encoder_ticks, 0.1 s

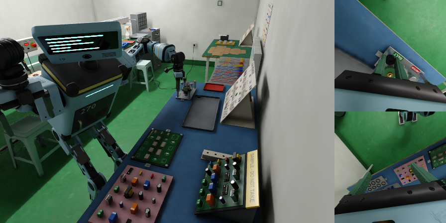R joints 29 123 32 104 130 -104 30, 378 -395 344, 0 0 -100, 0 100 0, 110. L joints 88 116 -61 121 -79 81 -130, 290 551 90, 0 0 -100, -67 74 0, 24. Torso joints 330. Base. Camera 1027 -575 682, -51 69 -51, 81 59 -2
2377,3451,2413,3231,3530,859,2389,110,3054,3362,1350,3421,1149,2970,566,24,330,0,0,2048

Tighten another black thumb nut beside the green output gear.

2377,3452,2413,3230,3531,860,2389,110,3059,3361,1346,3416,1152,2971,351,16,330,0,0,2048
